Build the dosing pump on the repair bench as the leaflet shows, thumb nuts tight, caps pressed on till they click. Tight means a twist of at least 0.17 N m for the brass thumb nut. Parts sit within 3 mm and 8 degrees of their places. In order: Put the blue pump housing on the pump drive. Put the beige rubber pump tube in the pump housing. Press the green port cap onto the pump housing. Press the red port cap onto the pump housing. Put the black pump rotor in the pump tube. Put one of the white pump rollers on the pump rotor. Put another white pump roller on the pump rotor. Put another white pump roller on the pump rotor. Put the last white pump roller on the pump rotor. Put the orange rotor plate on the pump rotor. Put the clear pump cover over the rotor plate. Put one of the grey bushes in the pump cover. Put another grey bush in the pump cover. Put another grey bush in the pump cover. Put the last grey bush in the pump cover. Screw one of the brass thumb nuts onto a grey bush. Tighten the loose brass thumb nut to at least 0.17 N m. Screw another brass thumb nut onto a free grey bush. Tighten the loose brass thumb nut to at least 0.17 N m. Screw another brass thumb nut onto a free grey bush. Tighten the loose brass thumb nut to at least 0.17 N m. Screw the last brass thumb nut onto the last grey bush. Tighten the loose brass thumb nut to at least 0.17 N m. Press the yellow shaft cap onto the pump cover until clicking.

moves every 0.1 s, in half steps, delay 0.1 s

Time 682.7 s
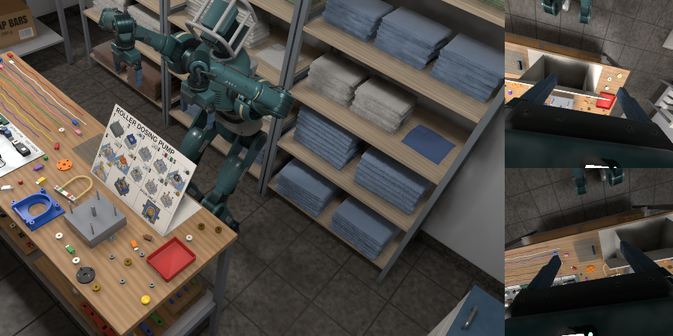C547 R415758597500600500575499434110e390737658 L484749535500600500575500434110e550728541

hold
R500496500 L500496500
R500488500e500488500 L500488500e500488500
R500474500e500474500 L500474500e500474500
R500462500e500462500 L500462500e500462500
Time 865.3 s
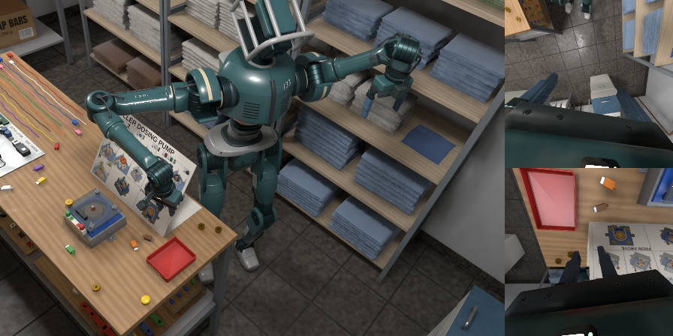C547 R470802479504599515405499532032e412734518 L624708515500600500591500541110e647687577

R597546533506434497500
R590560534506438499500
R580576535506442499500
R561582528504450499509
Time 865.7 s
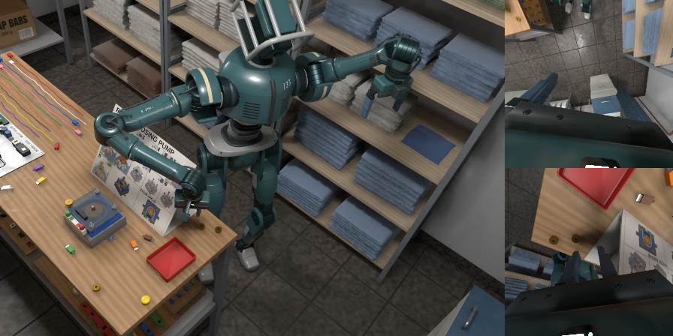C547 R489814486497598520401500486032e423740499 L624708515500600500591500541110e647687577

R534580519502464500500
R515560510500478500500e530520474
R505528505
R502506500
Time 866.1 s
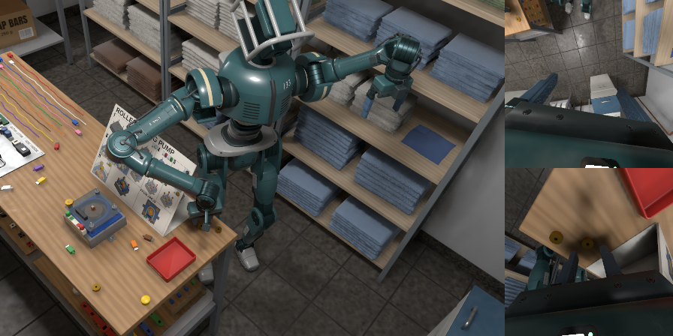C547 R494827488493598521405500468041e430745492 L624708515500600501591500541110e647687577

R500498500500500500500
hold
hold
hold
R500520500
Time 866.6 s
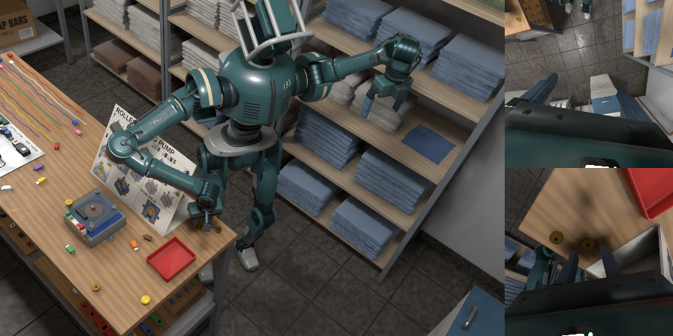C547 R494826488493598521405500468041e430745492 L624708515500600500591500541110e647687577

R500538500
R498544502
R500536502
R500520500
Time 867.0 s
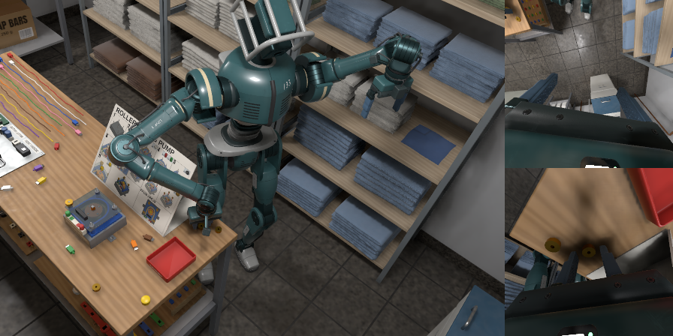C547 R493834489492598521405499468041e432748491 L624708515500600500591500541110e647687577

hold
hold
R500500500500500498472
hold
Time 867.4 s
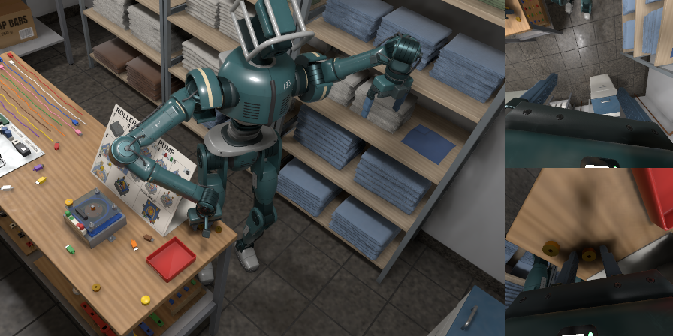C547 R494835488493598521405500468041e432748491 L624708515500600500591500541110e647687577

R500500500500500500500
hold
hold
hold
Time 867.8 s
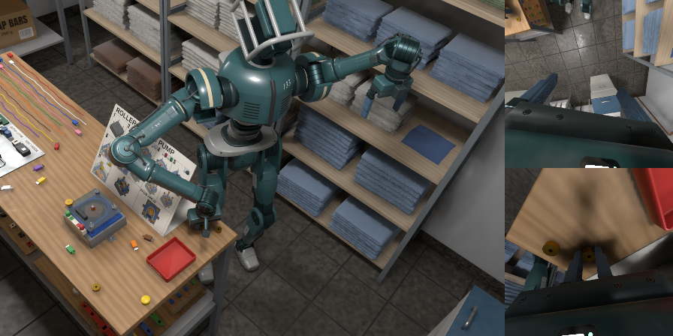C547 R494835488493598521405500468022e432748491 L624708515500600500591500541110e647687577

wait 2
R480478481500494500500
R457458460500488500500
R431448443500480500500
R414450436500472500500
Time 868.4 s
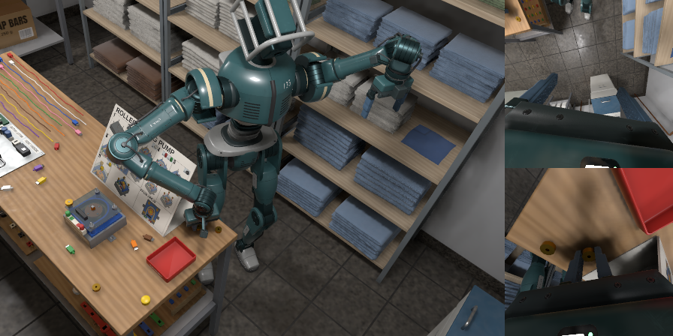C547 R488830483492598520407500462022e427744495 L624708515500600500591500541110e647687577

R401450437500464500500
R396450444500460502500
R391450455500456502500
R389452469500454502500
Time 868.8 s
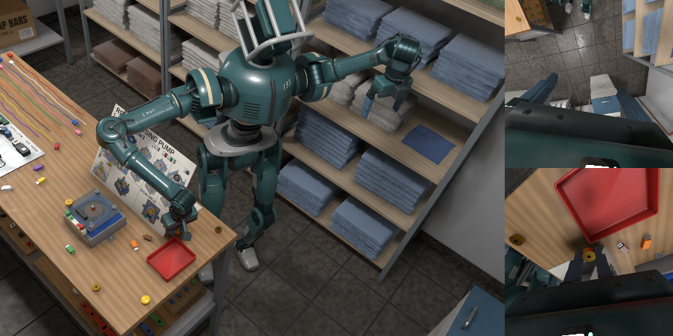C547 R467819471487598517420500440022e418738505 L624708515500600500591500541110e647687577

R385452483500454500500
R384452495500452500500
R383454513500452502500e460480590
R385458527500452502500e465488598
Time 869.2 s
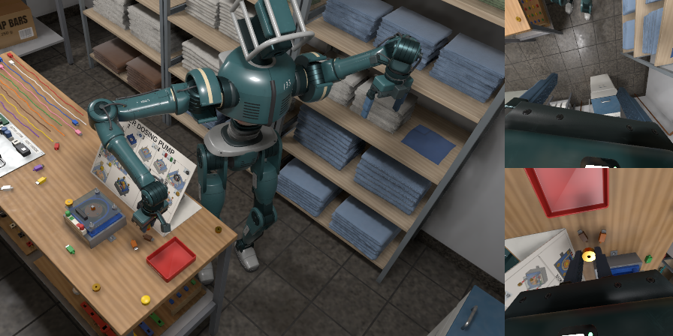C547 R443809468482598512445500417022e410733522 L624708515500600500591500541110e647687577

R391462546502452500500e471488611
R393466559502454500500e481480616
R402472572500456500500e490478626
R408480583500458502500e501476629
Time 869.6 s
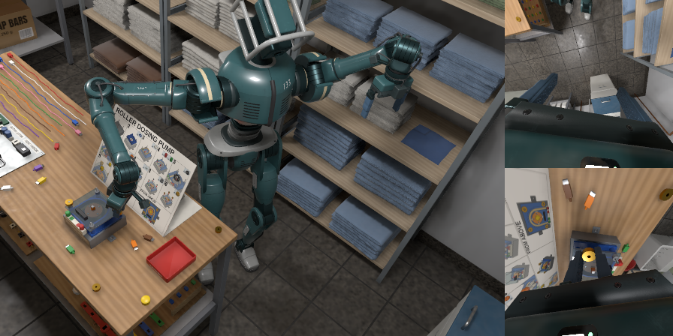C547 R420801479479598505475500403022e405730547 L624708515500600501591500541110e647687577

R417490594500462500500e513476629
R427504597502468500500e523476620
R447520580502476500500e523488590
R466532556502482502500
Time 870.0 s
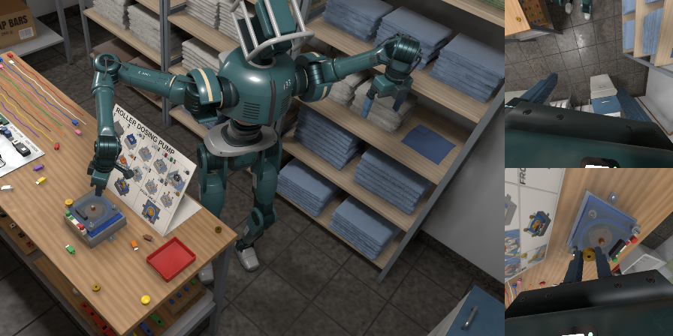C547 R404800498478598500500500400022e409726571 L624708515500600501591500541110e647687577

R484524528
hold
hold
R500500500
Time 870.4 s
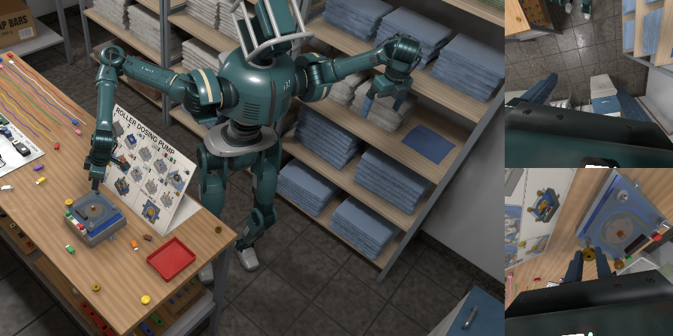C547 R401804503478597499506500400022e410725574 L624708515500600500591500541110e647687577

hold
R502504500
R502508500
R502510500
R500510500
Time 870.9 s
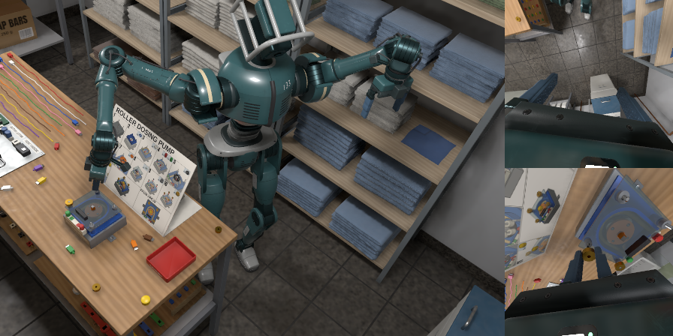C547 R402806503478598499506500400022e410725573 L624708515500600500591500541110e647687577

R500510500
R500512500
R500512500
R500512500
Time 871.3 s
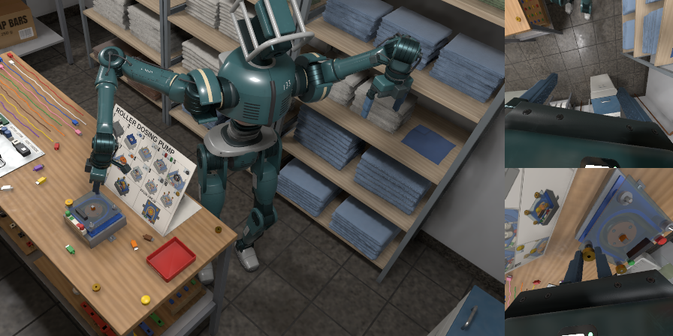C547 R402808503478597499506500400022e410726572 L624708515500600500591500541110e647687577

R500510500
R500508500
hold
hold
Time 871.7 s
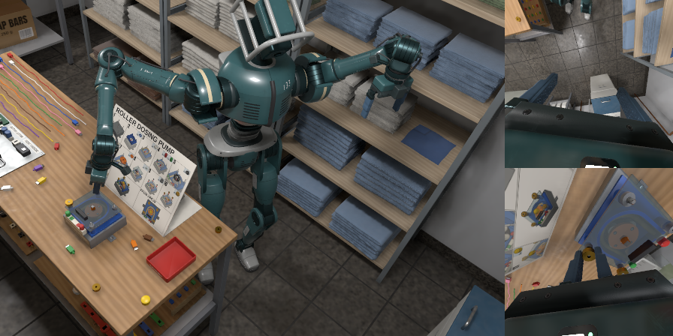C547 R402810503478597499506500400022e409726572 L624708515500600500591500541110e647687577

hold
R500502500500514500500e498510500
R500502500500530500500
R500502500500538500500
R500502500500536500514
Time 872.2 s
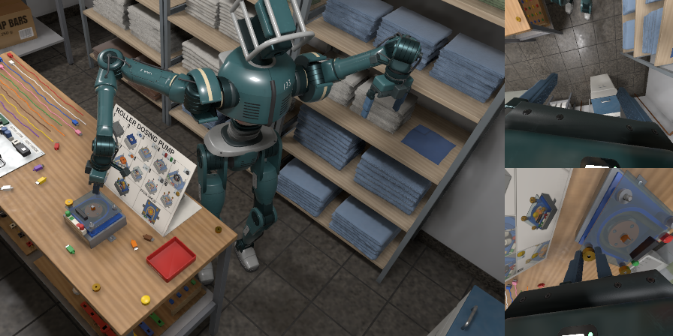C547 R402810503478598502492500400022e409728570 L624708515500600500591500541110e647687577

R500502500500524500510
hold
hold
hold
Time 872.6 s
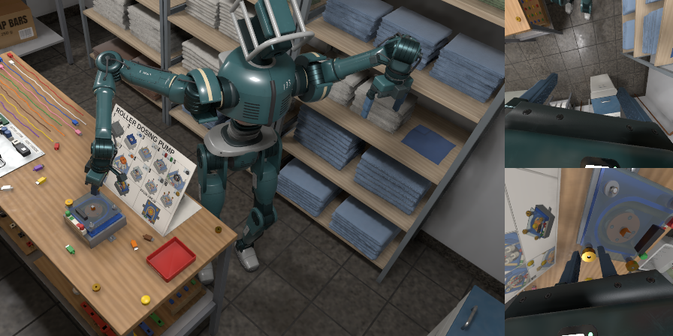C547 R402810503478598505479500402032e408728569 L624708515500600501591500541110e647687577

R500498500499500494500
R500498498496500487500
R500500500496500485500
R500500500496500485500e504516517
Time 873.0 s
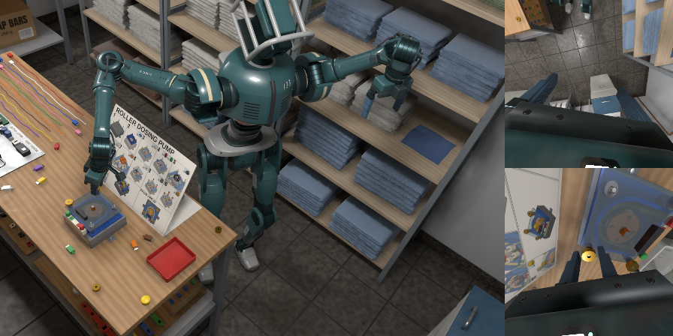C547 R402810503484599503479500402032e409728571 L624708515500600500591500541110e647687577

R500500500496500485500
R500500500496500485500
R500500500498500486500
R500500500498500486500
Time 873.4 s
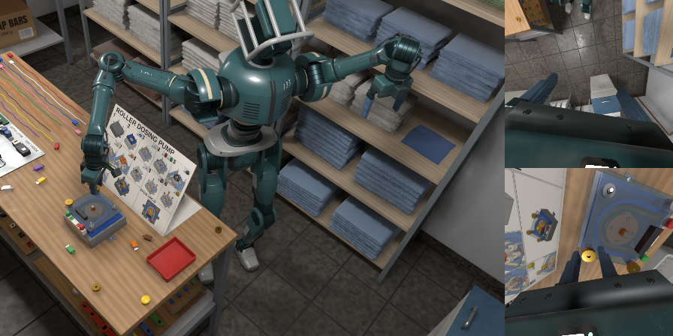C547 R402810503495600501479499402032e410731573 L624708515500600500591500541110e647687577

hold
R500500500499500496500
hold
R500500500500500500481
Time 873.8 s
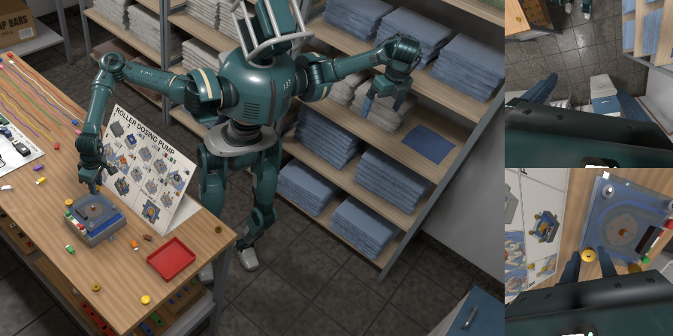C547 R402810503500600499478500402032e410732574 L624708515500600500591500541110e647687577

hold
hold
hold
hold
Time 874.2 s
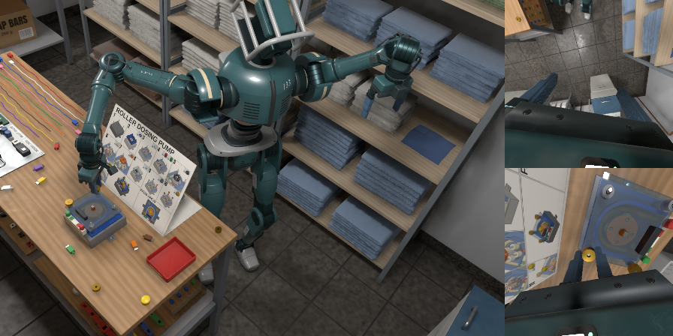C547 R402810503500600500479500402022e410732574 L624708515500600500591500541110e647687577

hold
R500502500500548500500
R500502500500596500500e500506500
R500502500500616500500
R500500500500618500500e500510500
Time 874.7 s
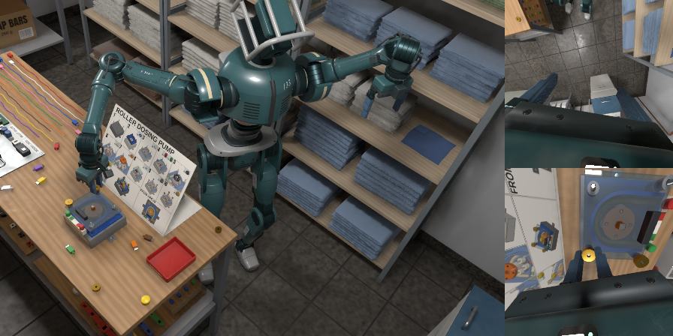C547 R402810503500600500440500420022e410732574 L624708515500600500591500541110e647687577

R500500500500618500500
R500500500500620500500e500510502
R500500500500618500500
R500500500500618502500e504512503
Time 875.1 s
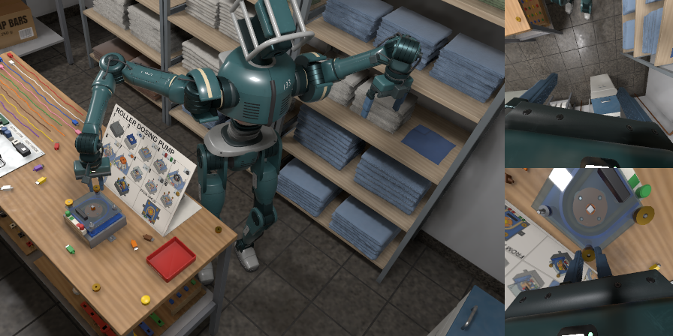C547 R402810504500600500400500493022e410734574 L624708515500600500591500541110e647687577

R500500500500618502500
R500500500498620500500e502510502
R500500500500620500500e501512504
R498500500500620502500
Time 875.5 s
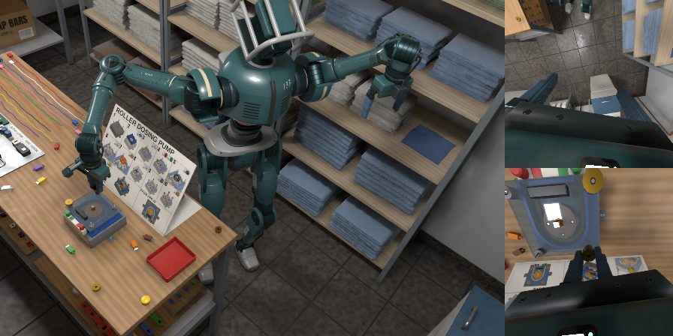C547 R402810503500600500429500571022e410736575 L624708515500600500591500541110e647687577

R498500500500618502500e501508504
R498500500500618502500e502512502
R498500500500618502500
R498500500500620502500e502514502
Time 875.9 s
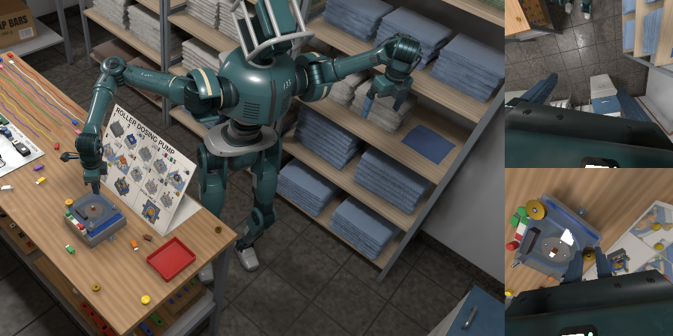C547 R402810503500600500506500600022e410738575 L624708515500600500591500541110e647687577

R498500500500620502500
R498500500500618500500e502514502
R498500500500618500500
R498500500500612502500e503516506
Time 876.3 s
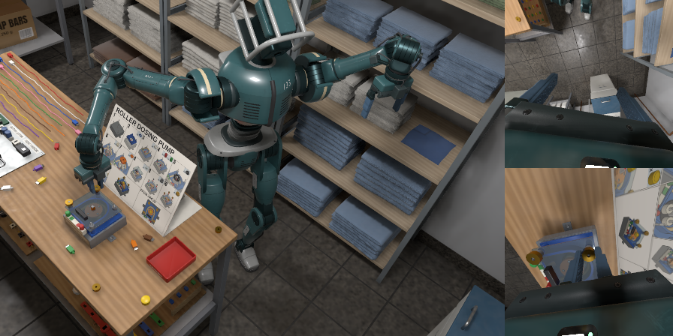C547 R402810503501600500579499561022e411740576 L624708515500600501591500541110e647687577

R498500500500572502500
R498500500500520502515
R498500500500456500510
R500500500500406500500e498488498
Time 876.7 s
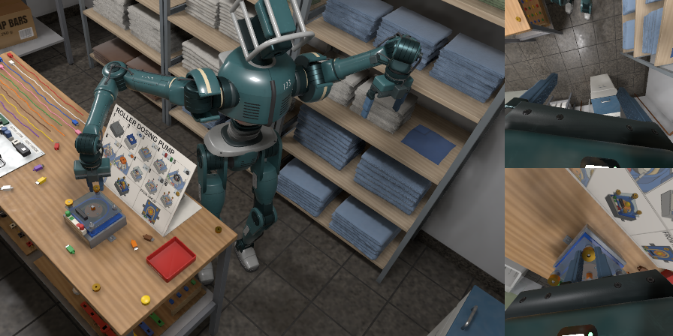C547 R402810503500600500596500527027e411741576 L624708515500600500591500541110e647687577

R502500500500382500500
R500500500500378500500e498488498
R500500500500378500500
R500500500500380500500e500490502
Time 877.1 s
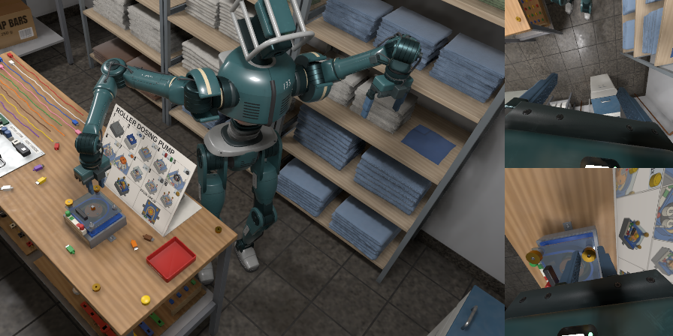C547 R402810503500600500545500589032e410738575 L624708515500600500591500541110e647687577

R500500500500380500500
R500500500500378500500e499492496
R500500500500378500500
R502500500500378500500e500492500
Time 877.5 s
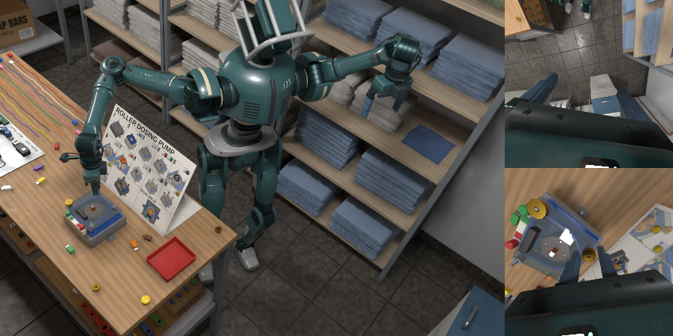C547 R402810503500600500461500592032e410736575 L624708515500600501591500541110e647687577

R500500500500378500500e500496500
R500500500500380500500
R500500500500380500500e499492496
R500500500502378500500
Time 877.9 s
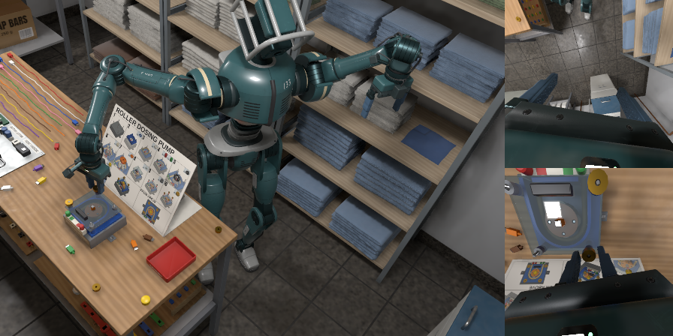C547 R402810503500600500404500529032e410734574 L624708515500600500591500541110e647687577

R500500500500378500500e500494500
R500500500500378500500
R500500500500378500500e500498500
R500500500502378500500
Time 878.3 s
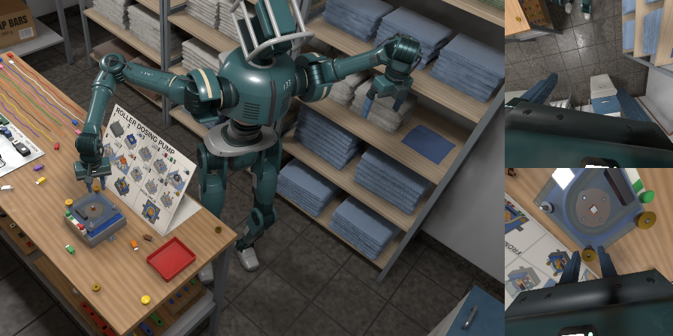C547 R402810503500600500416500445032e410732574 L624708515500600500591500541110e647687577

R500502500502380500500e499496496
R500500500500380498500
R500500500500378498500e500496500
R500500502500378500500
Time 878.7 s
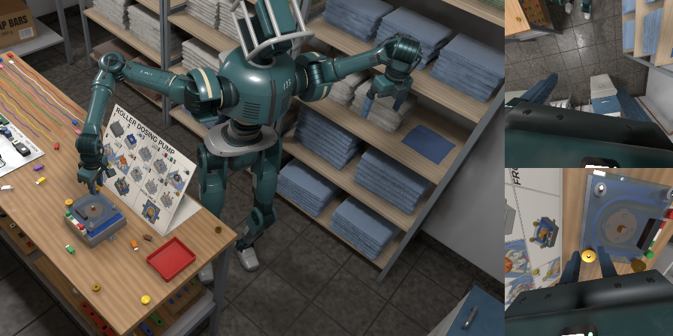C547 R402810503500600500488500401032e410731573 L624708515500600500591500541110e647687577

R500500500500378500500e500498500
R500500500500380500500
R500500500500380500500e500498500
R500500500502386500481
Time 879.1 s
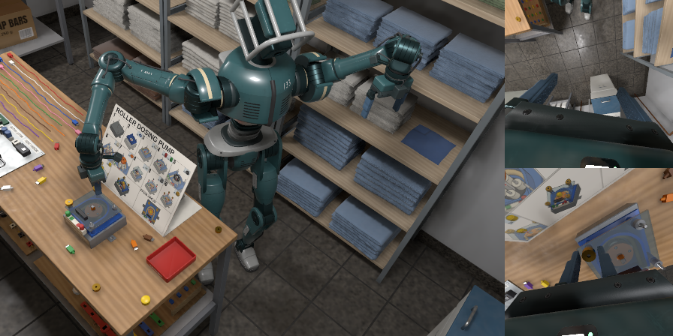C547 R402810503500600500568500427032e410730573 L624708515500600500591500541110e647687577

R500500500502424500500
R500500500500466500500e500502500
R500500500500490500500
hold
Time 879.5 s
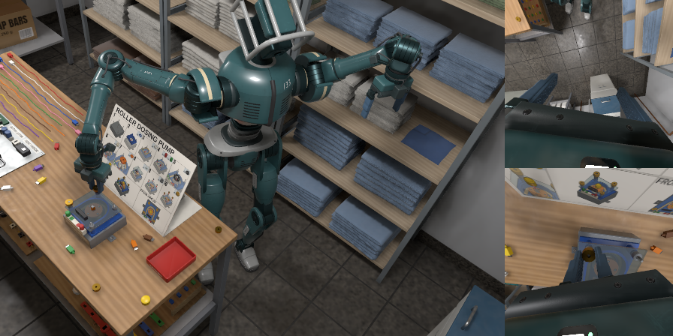C547 R402810503500600500594500465022e409730573 L624708515500600500591500541110e647687577

hold
R500500500500550500500
R500500500500598500500e500502500
R500500500500620500500e501510506
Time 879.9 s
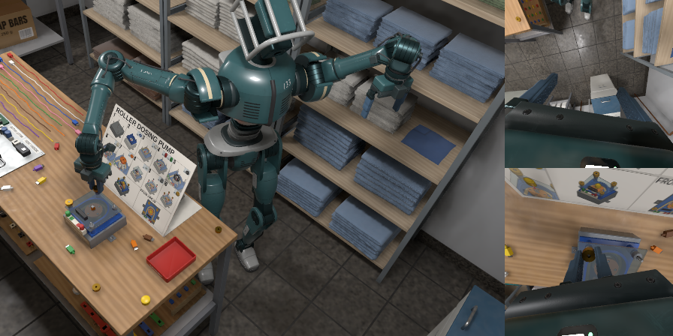C547 R402810503500600500584500445022e409729573 L624708515500600500591500541110e647687577

R500500500498620500500
R500500500500622500500e501506506
R500500500500622500500
R500500500500622502500e500508502
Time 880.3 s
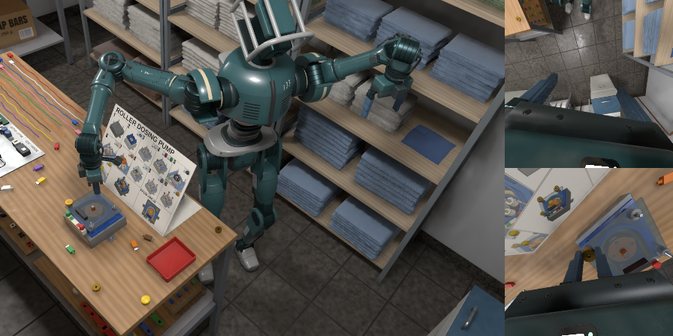C547 R402810503500600500512500401022e410731573 L624708515500600500591500541110e647687577

R500500500500622502500
R500500500498622500500e501508504
R500500500500622500500
R500500500500622502500e501510506
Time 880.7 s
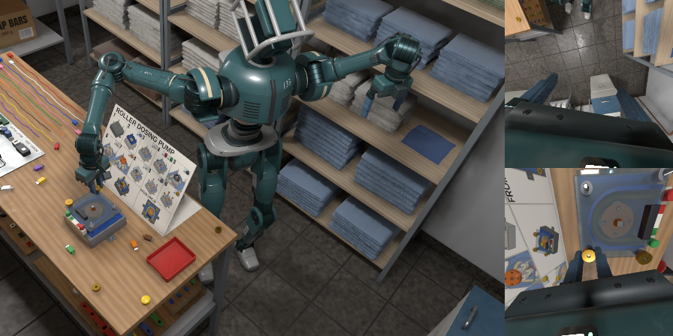C547 R402810503500600500432500427022e410732573 L624708515500600501591500541110e647687577

R500500500500622502500
R500500500500622502500e500510502
R500500500500622502500
R500500500500622502500e502512502
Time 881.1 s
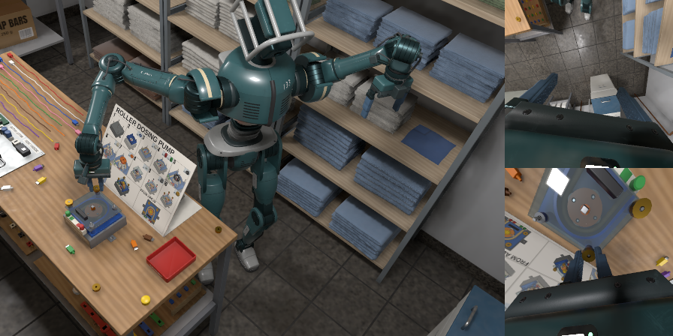C547 R402810503500600500400500506022e410734574 L624708515500600500591500541110e647687577

R500500500500622502500
R500500500500622502500e501510504
R500500500500622502500
R500500500500622502500e502514502
